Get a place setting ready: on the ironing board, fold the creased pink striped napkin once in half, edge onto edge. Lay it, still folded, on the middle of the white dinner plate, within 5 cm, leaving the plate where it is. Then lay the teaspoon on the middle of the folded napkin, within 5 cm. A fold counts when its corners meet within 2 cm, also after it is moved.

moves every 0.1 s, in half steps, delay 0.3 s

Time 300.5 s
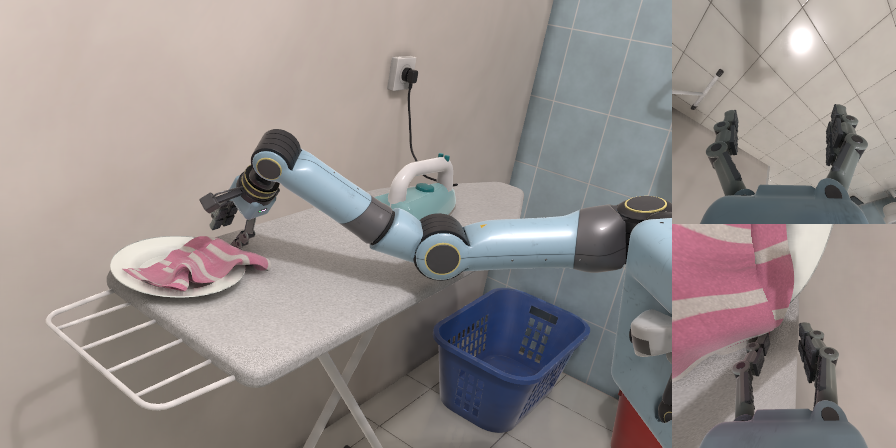C522 R465631533466585541436447555040e558613509 L542708379500600500508501400104e618674384

R507500508
R507500508499500498500
R504500507499500498500
R505500509
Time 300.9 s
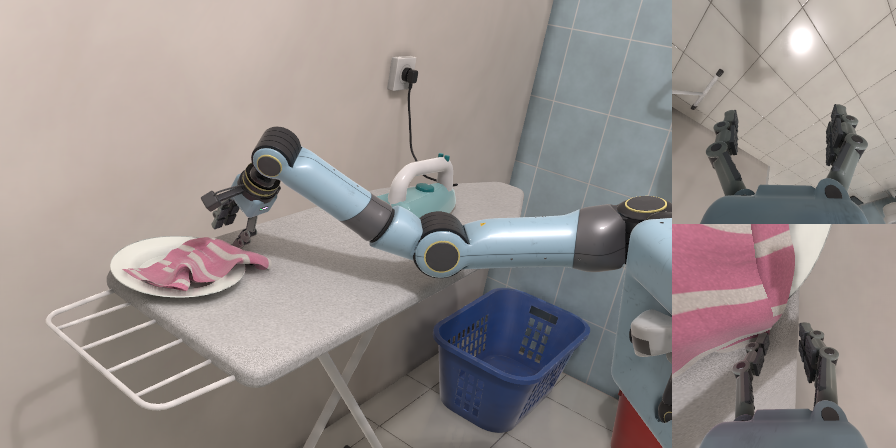C522 R466630534467585540435448556040e558612510 L542708379500600500508500400104e618674384

R504498507499500498500
R505498506499500498500
R505498509499500498500
R507500508499500498500
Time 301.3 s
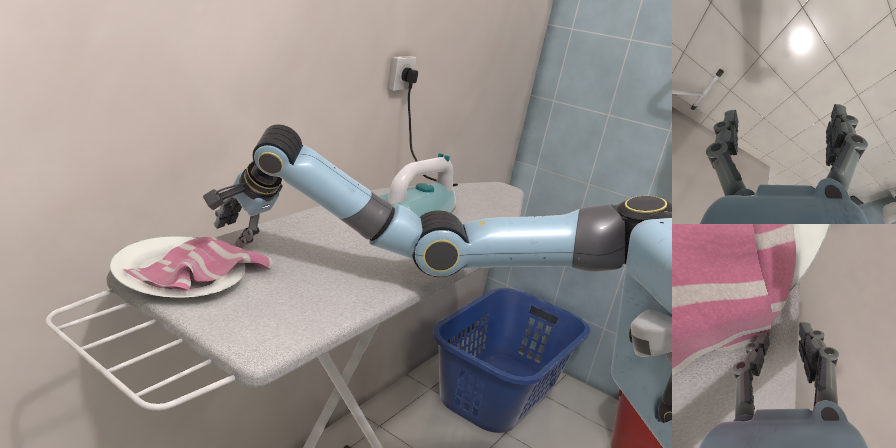C522 R466631535468586540434450556040e558613511 L542708379500600500508500400104e618674384

R507500508499500498500
R504500507499500498500
R504500507499500498500
R502500506
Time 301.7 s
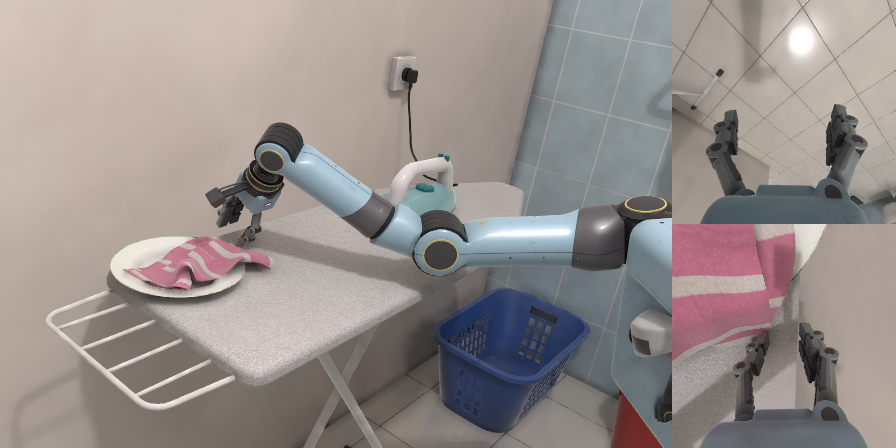C522 R467631537469587539434451557040e558613512 L542708379500600500508500400104e618674384

hold
hold
hold
R501488502
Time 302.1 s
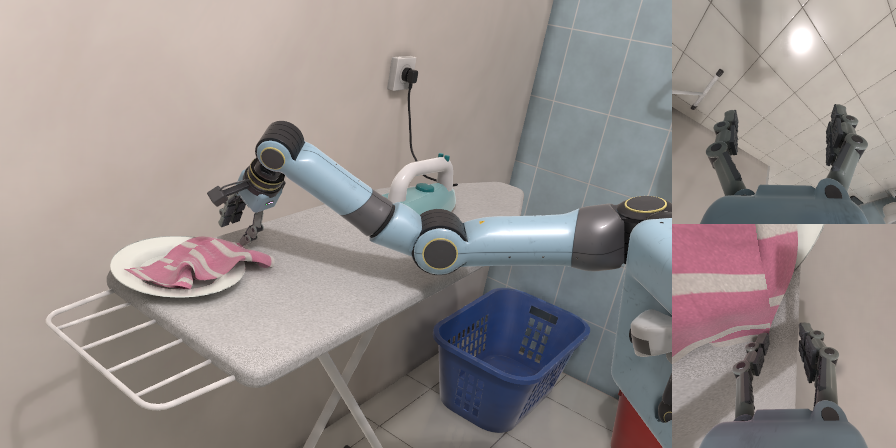C522 R468631538469587538433452557040e558613513 L542708379500600500508500400104e618674384

R500476500
R494470490504502502500
R489474478510504505500
R482484468515504508500
R481492466517504507500
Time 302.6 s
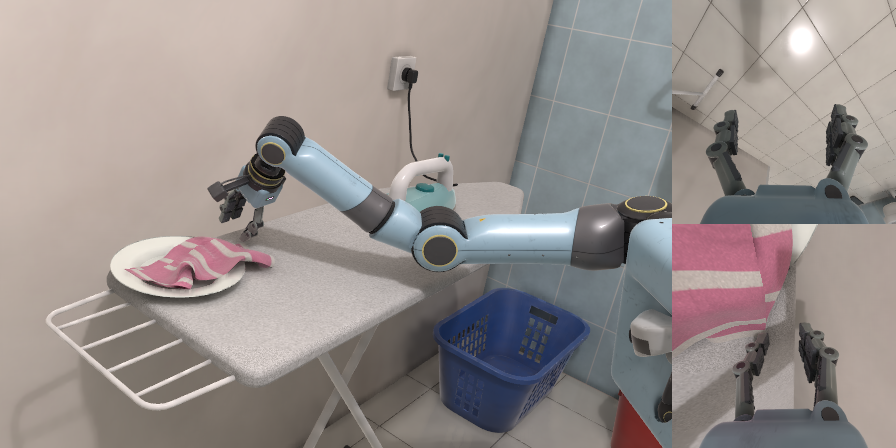C522 R467627537469587540434451557040e557610513 L542708379500600500508500400104e618674384

R486496478
R495496491505502503500
hold
hold
